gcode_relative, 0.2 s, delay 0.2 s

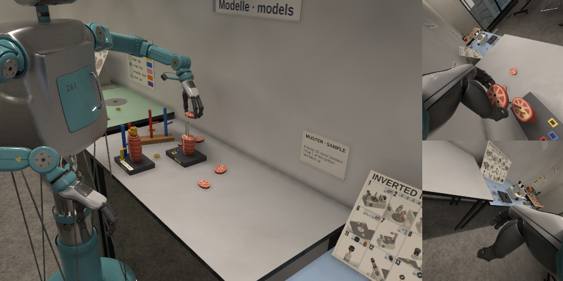R 367 -370 151, 1 0 -100, 100 0 1, 65, tips 15 7 125, 21 87 126, 4 87 125. L 412 341 230, 0 -1 -100, -76 65 -1, 66, tips 16 -6 125, 22 -87 126, 3 -87 125. Base. Camera 851 -1048 750, -22 89 -41, 97 25 0

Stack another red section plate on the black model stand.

T1 G91 G1 X0.0 Y0.0 Z0.0 A0.0 B0.0 C0.0 S65.4
T2 G91 G1 X-9.1 Y1.5 Z-10.1 A-0.2 B-0.5 C0.0 S50.9
